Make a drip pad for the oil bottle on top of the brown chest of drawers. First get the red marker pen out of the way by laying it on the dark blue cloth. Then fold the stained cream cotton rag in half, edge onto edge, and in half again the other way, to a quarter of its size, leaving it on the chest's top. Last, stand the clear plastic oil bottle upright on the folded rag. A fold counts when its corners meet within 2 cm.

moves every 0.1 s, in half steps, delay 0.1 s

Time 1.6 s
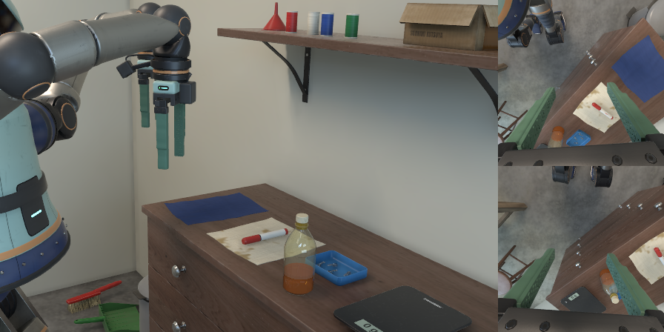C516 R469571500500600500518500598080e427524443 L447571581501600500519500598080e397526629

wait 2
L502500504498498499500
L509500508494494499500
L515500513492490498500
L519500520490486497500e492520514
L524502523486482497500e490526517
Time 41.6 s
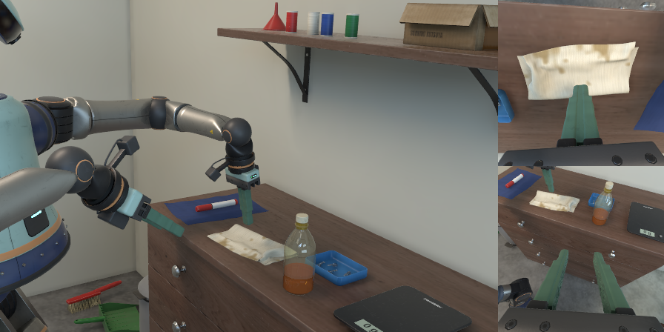C516 R471596482551560561577500436039e399572388 L506631578515598514434500575000e445572620

L500500500
hold
L500504500500500500540
L501518503500498500540
L500534504500498500540
L501542503500500500540
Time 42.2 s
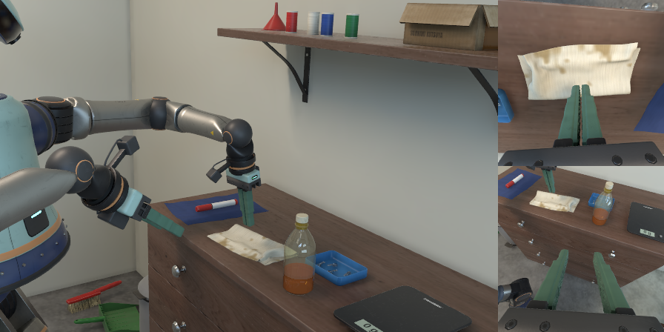C516 R471596482551560561577500436039e399572388 L506633578515598514433500574007e445573619

L502542505501500498540
L504538505501500498540
L504530505500500500536
L509520508
L513512514
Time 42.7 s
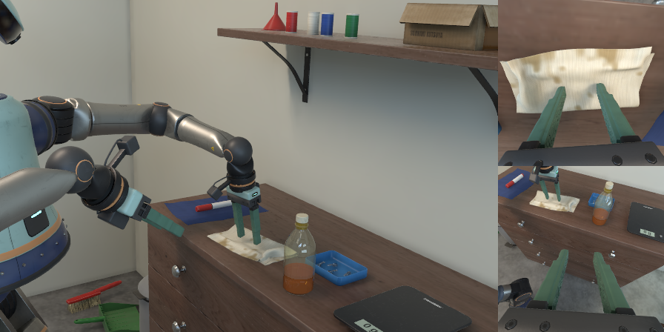C516 R471596482551560561577500436039e399572388 L507643579515598514433500574052e445577619

L514506515
L517502514
L517500514
L515498513e504492498
L509498508
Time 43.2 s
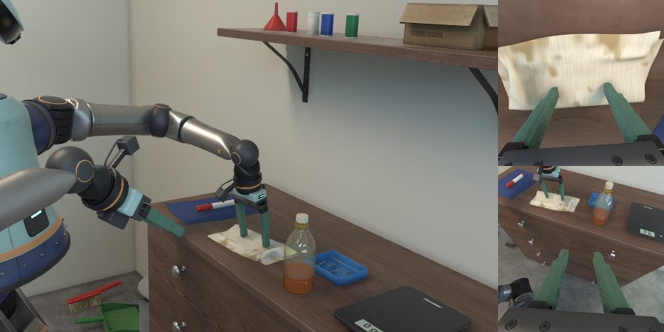C516 R471596482551560561577500436039e399572388 L511645583515598514433500574070e446577618

hold
hold
L492492491500498500500
L483486481
L481488478500498500500
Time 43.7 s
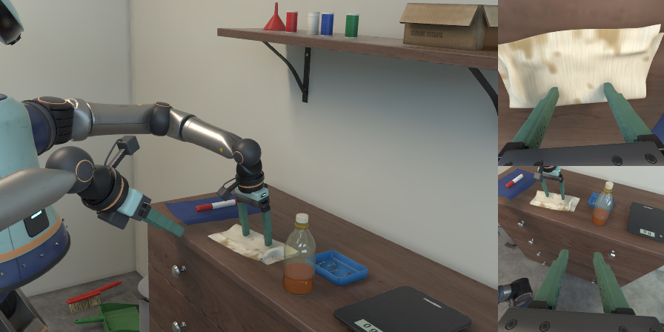C516 R471596482551560561577500436039e399573388 L512644583515598514432500574070e446576618

L481496480500498500500
L489508487
L493514492
L496510495
L498504499
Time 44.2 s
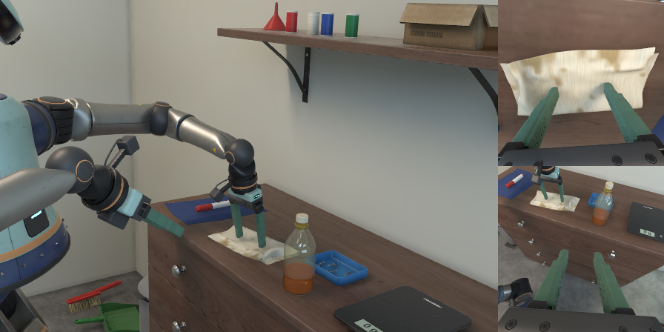C516 R471596482551560561577500436039e399573388 L508644579515598514431500573070e446576618

hold
hold
hold
L502502501
L502506501
L500508500
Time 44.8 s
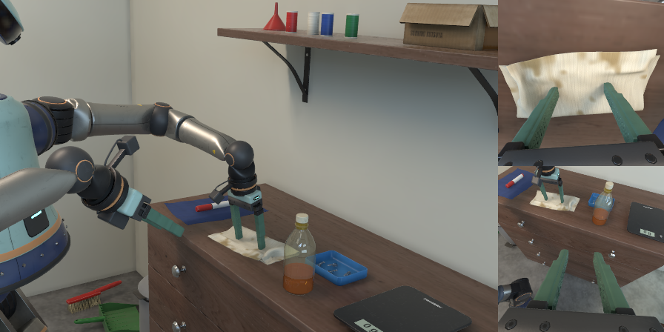C516 R471596482551560561577500436039e399573388 L508645579515598514431500573070e446577618

L500508500
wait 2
L501508503500500500490
L502508504500500500490
R500500500 L502508504500500500490
L502508501500500500490
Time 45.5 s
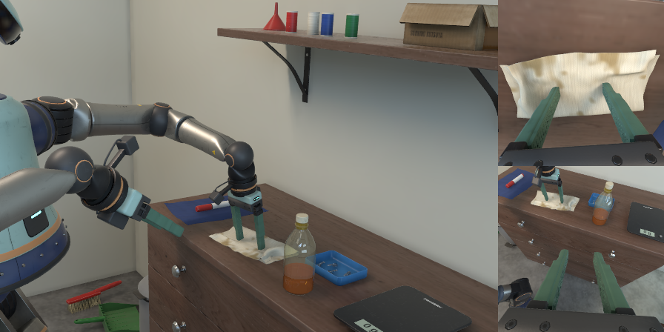C516 R471596481551560561577500436039e399573388 L508645579516598514431500573061e446577618

L501508503500500500490
L502508504500500500490
L502508504500500500490
L502508504500500500490
L502508504500500500490
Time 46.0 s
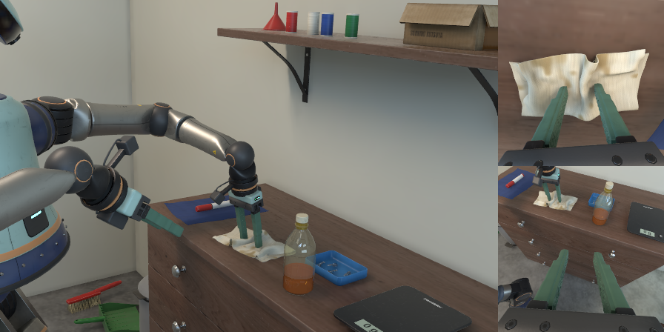C516 R471596481551560561577500436039e399573388 L509645579516598514431501573041e446577618

L501508503500500500490
L501508503500500500490
L502508501501500503490
L500508500501500503490
L499508502500500500492
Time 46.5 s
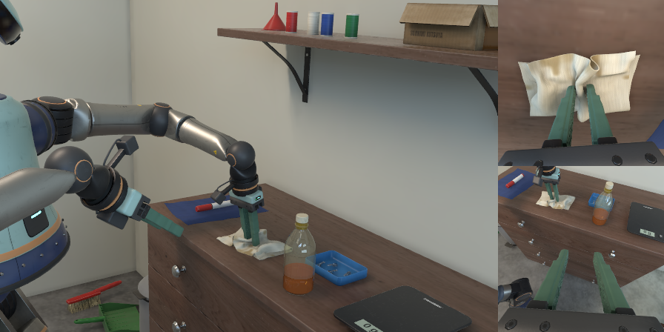C516 R471596481551560561577500436039e399573388 L509645580515598514431500573016e446577618

L498508503500500500494
hold
hold
L499484497
L501462494
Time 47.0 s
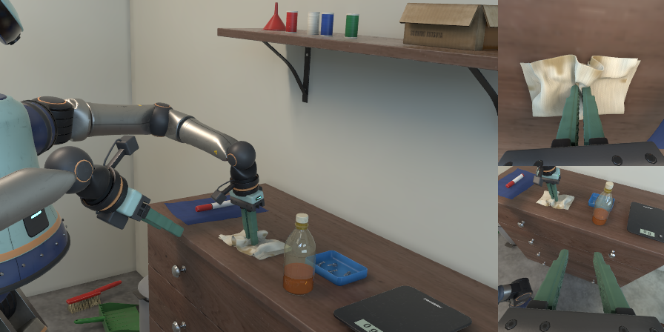C516 R471596481551560561577500436039e399573388 L509645580516598514431500573005e446577618

L510446490498500499500
L517440487497500498500
L525444484494500494500
L530450483492500493500
L535454483492500491500
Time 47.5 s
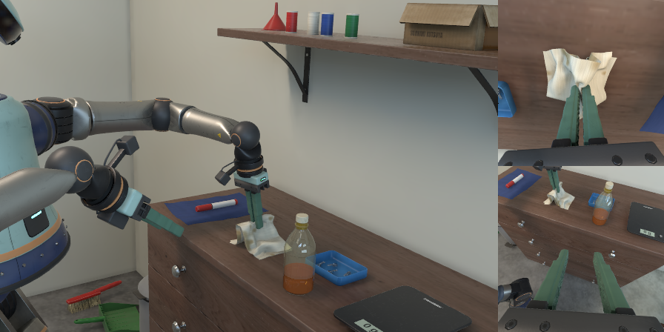C516 R471596481551560561577500436039e399573388 L513631577517598512431503573005e448573617

L537456484492500491500
L530464487492500493500
L522474489494500494500
L513486493498500496490
hold
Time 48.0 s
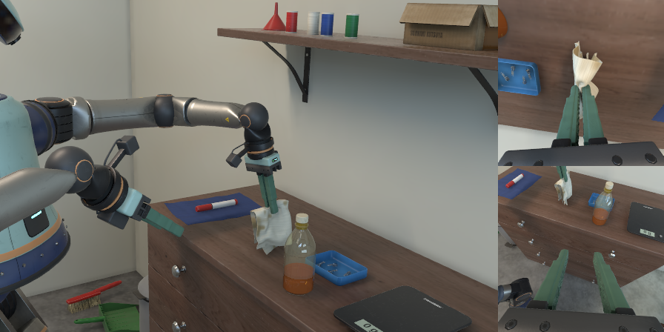C516 R471596482551560561577500436039e399573388 L521621573524597505432513572005e450570614

hold
hold
hold
L500500500
hold
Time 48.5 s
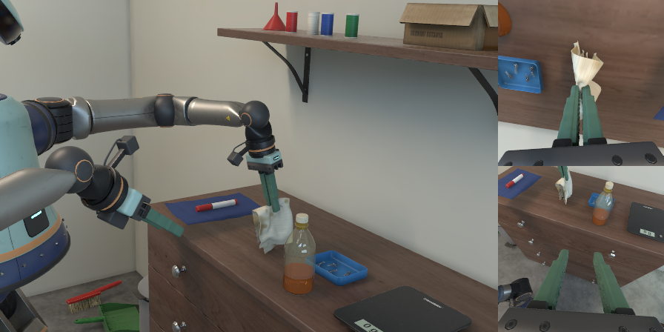C516 R471596482551560561577500436039e399573388 L521620573524597505432514572004e450570614

hold
hold
hold
hold
hold
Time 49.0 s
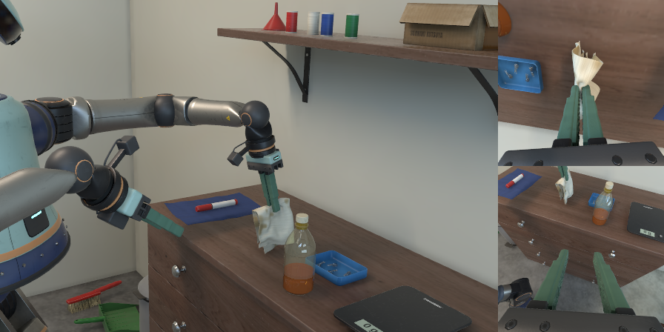C516 R471596482551560561577500436039e399573388 L521620573524597505432513572004e450570614

hold
hold
hold
L495506504488500489500
L492510509478500478500
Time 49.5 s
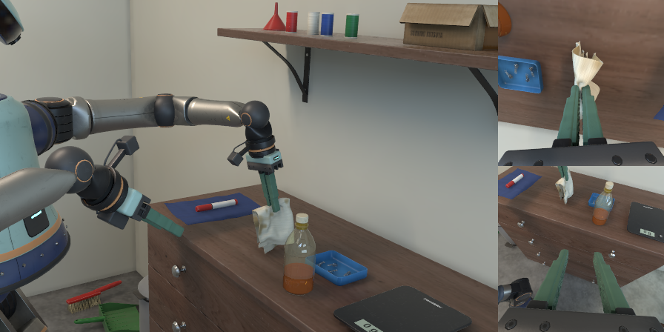C516 R471596481551560561577500436039e399573388 L521620572525597504432515572004e450570614

L489512515473500475500
L491510511473500475500
L490510510473500475500
L489512512473500475500
L485518519474500476500
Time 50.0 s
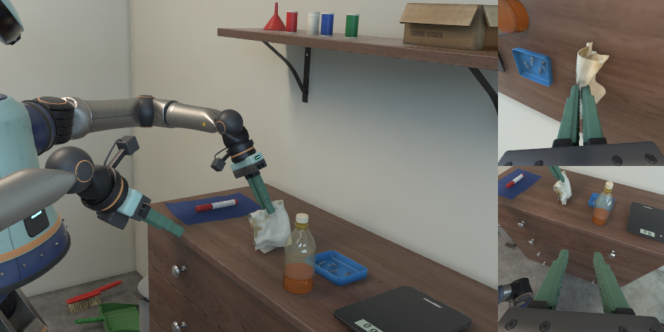C516 R471596482551560561577500436039e399573388 L518624576549585478441550563004e431574632

L480524523476500477500
L475528527476500477500
L471532532476500477500
L470532533480500479500
L470534533484500484500
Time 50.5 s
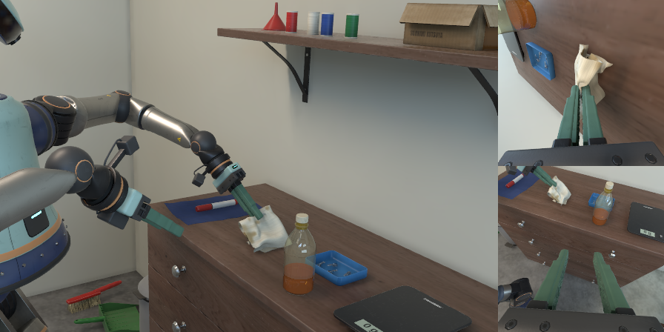C516 R471596482551560561577500436039e399573388 L512631583563568463452572550004e415573639

L469534535490500490500
L469534535495500493500
L471530532498500496500
L476524526
L488514514498500499500
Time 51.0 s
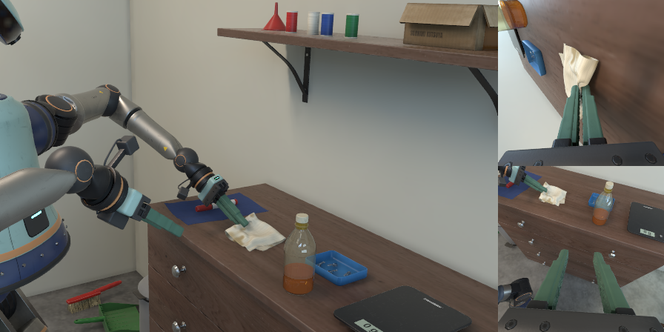C516 R471596482551560561577500436039e399573388 L503640591568561458458579545004e405569642

hold
hold
hold
L500498500500500500515
L500496500
hold
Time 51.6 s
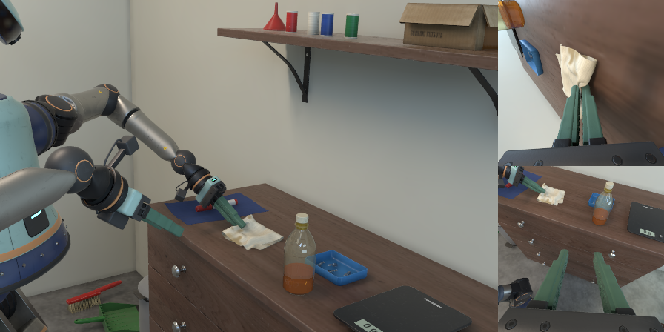C516 R471596482551560561577500436039e399573388 L502641592568560458458579544007e404569642

L496496502
L482492520
L467488534502500501500
L465478533506500506500
L473468524512502511500
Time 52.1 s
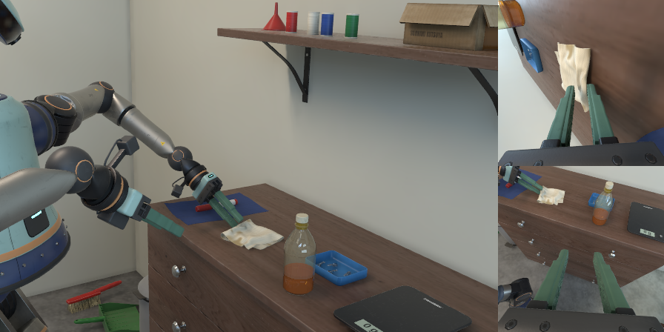C516 R471596482551560561577500436039e399573388 L497639597567561458457578545019e397565643

L484462512517502519500
L493458505522500522500
L498458503524500523500
L498456503524500523500
L497456501524500523500
